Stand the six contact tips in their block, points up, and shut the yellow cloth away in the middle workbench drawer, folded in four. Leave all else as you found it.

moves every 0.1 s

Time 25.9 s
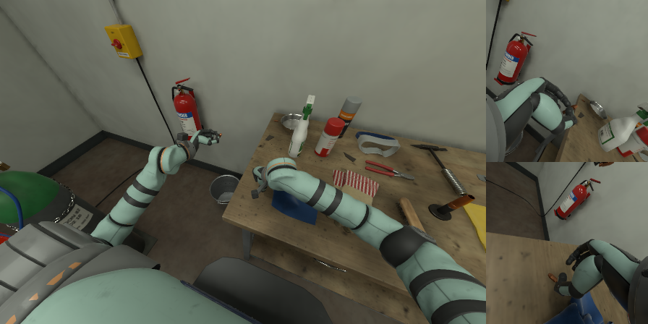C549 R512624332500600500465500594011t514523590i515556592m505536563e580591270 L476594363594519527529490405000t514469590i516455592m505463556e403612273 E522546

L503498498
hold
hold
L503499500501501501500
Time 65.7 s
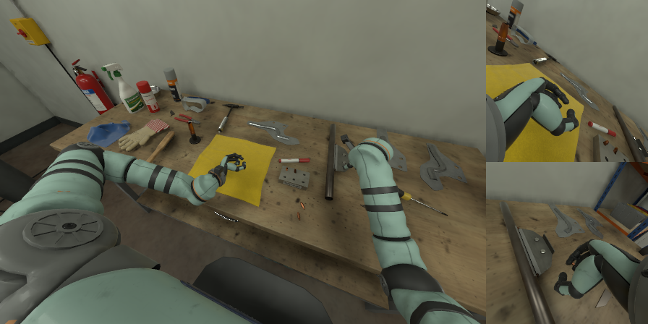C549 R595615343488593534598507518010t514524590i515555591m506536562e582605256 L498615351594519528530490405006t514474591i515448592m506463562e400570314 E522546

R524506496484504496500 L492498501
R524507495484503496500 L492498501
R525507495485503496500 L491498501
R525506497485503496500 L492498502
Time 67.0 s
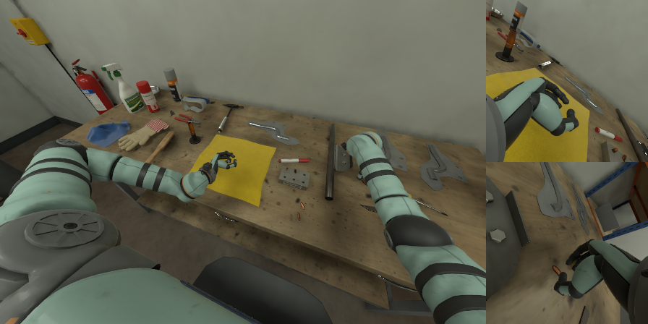C549 R615630341501598483600500505010t514524590i515555591m506536562e582586273 L490614354594519528530490405006t514474591i515448592m506463562e395565311 E522546

hold
L500498499
R499498498
hold
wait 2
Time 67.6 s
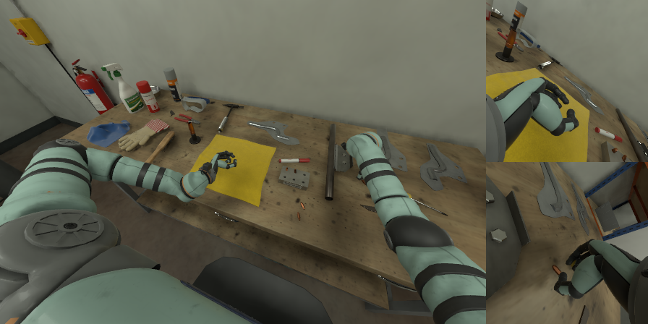C549 R614629341501599483600500505010t514524590i515555591m506536562e582586273 L490614354594519528530490405006t514474591i515448592m506463562e395565311 E522546

R501503498
R502507499
R502507499
R500507499
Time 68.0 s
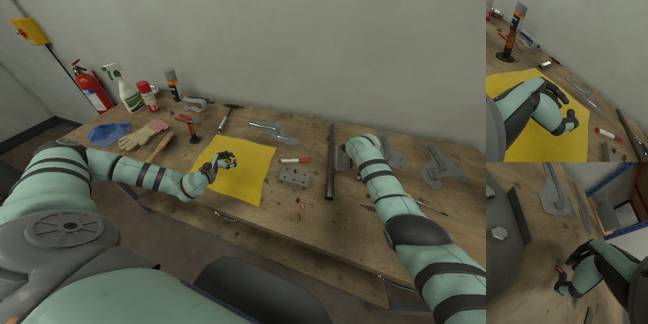C549 R615632341501598483600500505010t514524590i515555591m506536562e582585273 L490614354594519528530490405006t514474591i515448592m506463562e395565311 E522546

R499506498
R500504498
R500503498
R500501498
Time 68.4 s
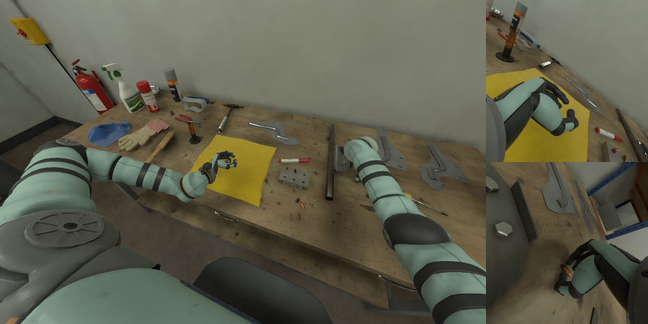C549 R615635341501599483600500505010t514524590i515555591m506536562e581585274 L490614354594519528530490405006t514474591i515448592m506463562e395565311 E522546

R500501498
Ri500500501
Rt500500501i499500502
hold
Rt500502501i500499502
Rt500505500i500496501
hold
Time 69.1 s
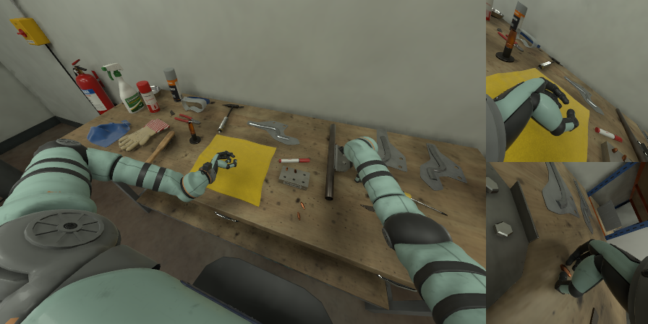C549 R615635341501599483600499505006t514526591i515553591m506536562e581585274 L490614354594519528530490405006t514474591i515448592m506463562e395565311 E522546

Ri500495500
Ri500496501
Ri500496501
Rt500496500i500496501
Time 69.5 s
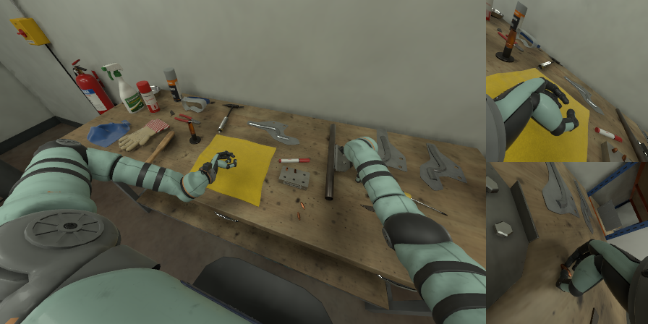C549 R615635341501599483600499505001t514529590i515549591m506536562e581585274 L490614354594519528530490405006t514474591i515448592m506463562e395565311 E522546

Ri500496501
Ri500496501
Ri500496501
Ri500501500
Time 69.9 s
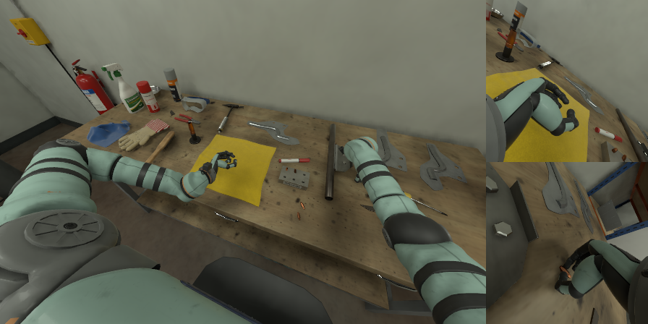C549 R615635341501599483600500505003t514525590i516544591m506536562e581585274 L490614354594519528530490405006t514474591i515448592m506463562e395565311 E522546

Rt501501500m500500499
Ri500501501
R501499499
R501498499
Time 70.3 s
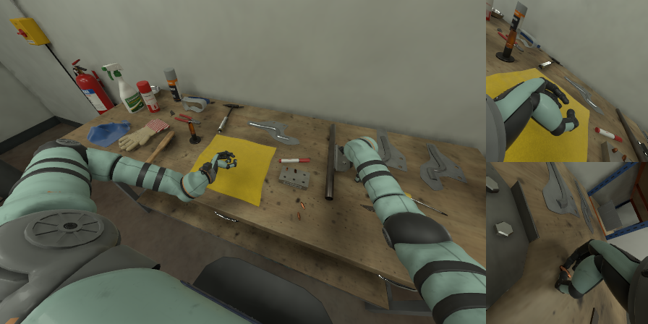C549 R615635342501599483600500505002t515526590i516545591m506536561e581584274 L490614354594519528530490405006t514474591i515448592m506463562e395565311 E522546

R501497498t500501500
R501495498
R501492498i500499500m500500499
R500490498t500501500
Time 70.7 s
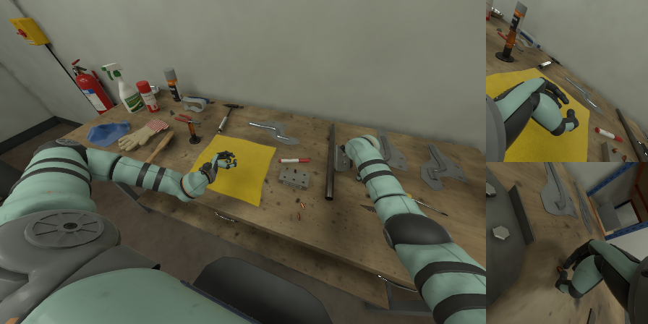C549 R615633341501599483600500505001t515527590i516545592m506536561e581585274 L490614354594519528530490405006t514474591i515448592m506463562e395565311 E522546

R499490498t500501500
R500490498t500506501i500498500m499500502
R500491498i500498500
Rt500505500
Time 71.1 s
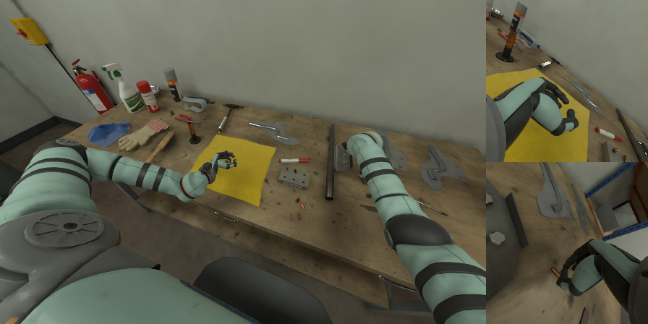C549 R615629341501599483600500505000t515531591i516543592m505536562e582585273 L490614354594519528530490405006t514474591i515448592m506463562e395565311 E522546

Rt500505500
R500498498t500505500
Rt500500499
R500499498501500500500t500500499i500498499m500501500
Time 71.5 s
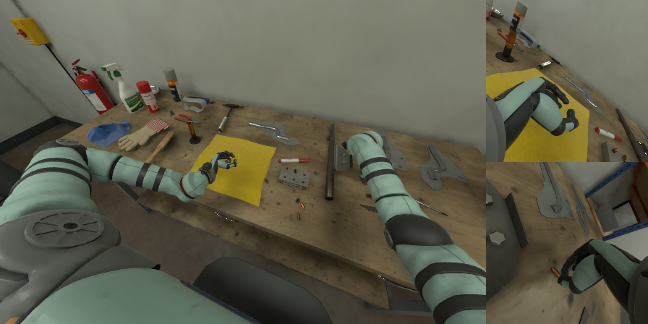C549 R615629341501599483600500505000t515533591i516544592m505536562e582585273 L490614354594519528530490405006t514474591i515448592m506463562e395565311 E522546

R500500499503500500500t500497499i500501499
R499502499506500500500t500494501i499507500e507507492
R499504498509500501500t500491500i499511500e508513487
R499505497510500501500i499510500e506516485
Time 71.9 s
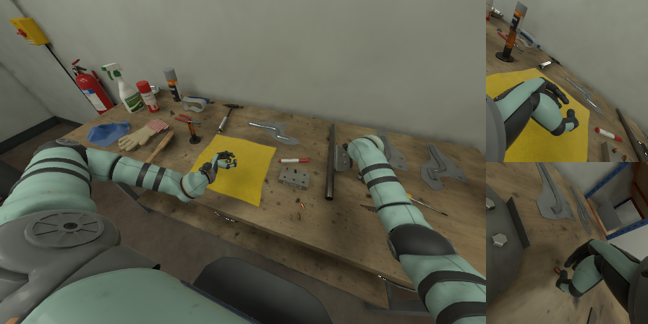C549 R614631341500600493600500505005t515527591i515551592m505537562e584589269 L490614354594519528530490405006t514474591i515448592m506463562e395565311 E522546

R499505497508500501500
R500506498505500500500
R500506499503500500500
R500505499
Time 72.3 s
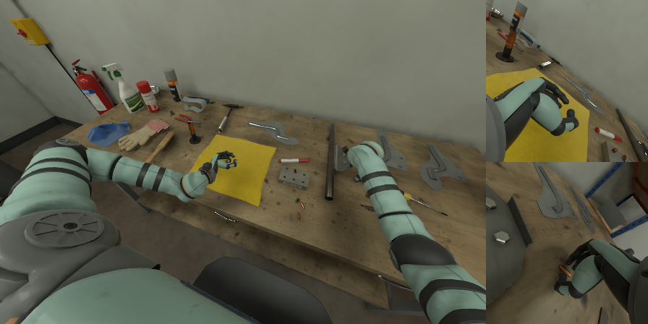C549 R614634341500600500600500505010t515524591i515555591m505537562e585593266 L490614354594519528530490405006t514474591i515448592m506463562e395565311 E522546

R501504498
R500502498
R500501498
hold
hold
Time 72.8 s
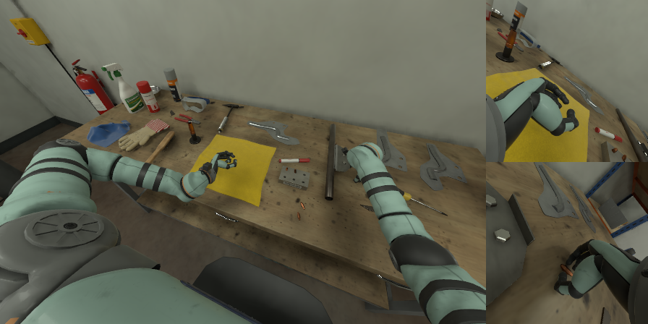C549 R614635341500600501600500505010t515524590i515555591m505537562e585594266 L490614354594519528530490405006t514474591i515448592m506463562e395565311 E522546

Rt500505500i500496501
hold
R500501498
Ri500496500
